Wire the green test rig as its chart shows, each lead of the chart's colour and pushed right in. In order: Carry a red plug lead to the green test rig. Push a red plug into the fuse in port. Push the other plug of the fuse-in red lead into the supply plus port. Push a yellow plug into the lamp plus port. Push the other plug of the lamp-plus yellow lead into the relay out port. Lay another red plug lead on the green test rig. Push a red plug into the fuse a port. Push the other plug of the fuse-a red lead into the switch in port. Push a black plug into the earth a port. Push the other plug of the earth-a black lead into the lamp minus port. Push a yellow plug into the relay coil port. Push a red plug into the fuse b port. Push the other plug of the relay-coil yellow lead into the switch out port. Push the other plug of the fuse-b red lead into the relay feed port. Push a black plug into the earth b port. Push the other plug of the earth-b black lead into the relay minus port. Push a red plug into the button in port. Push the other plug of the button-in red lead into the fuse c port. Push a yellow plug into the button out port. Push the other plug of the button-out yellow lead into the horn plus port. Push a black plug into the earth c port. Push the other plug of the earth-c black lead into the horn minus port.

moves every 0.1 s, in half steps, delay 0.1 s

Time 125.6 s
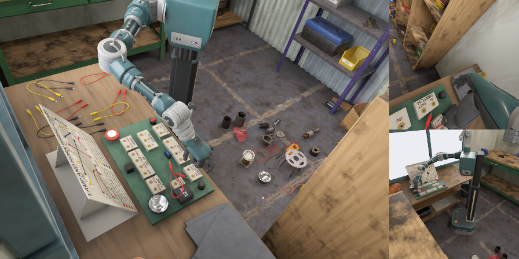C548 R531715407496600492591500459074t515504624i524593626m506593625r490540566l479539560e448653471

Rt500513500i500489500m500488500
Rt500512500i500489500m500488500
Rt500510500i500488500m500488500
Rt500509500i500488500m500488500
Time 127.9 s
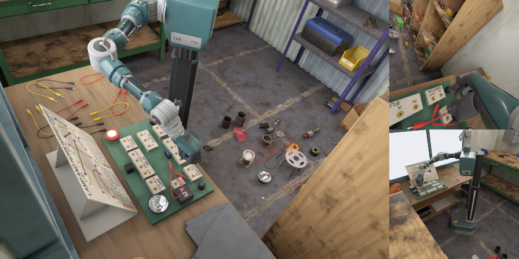C548 R519717414499600493596500474021t515529624i524565625m506565625r490540566l479539559e436656476

R458522527506472500500
R464526525506472500500
R470526523506474498500
R477530518504474501500
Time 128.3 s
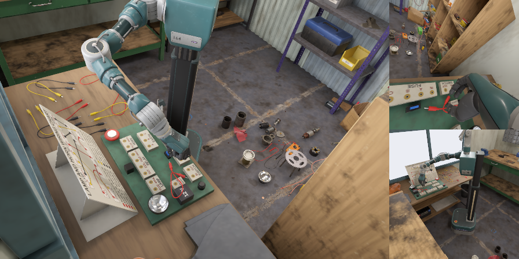C548 R511721419500600497600500493021t515529624i524565625m506565625r490540566l479539559e432661479

R484532514504474501500
R494534508504474501500
R501538504502476499500
R503540501500478500500
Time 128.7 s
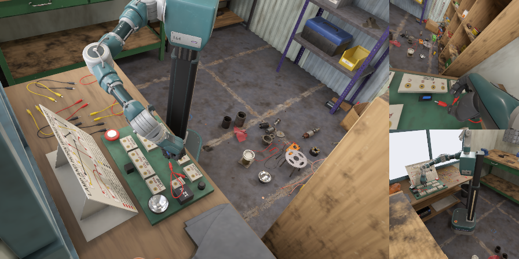C548 R507727422500600500600500509021t515529624i524565625m506565625r490540566l479539559e434665479

R501540504500482500500e531516492
R501532502501486502500
R502522499501490502500
R503512501
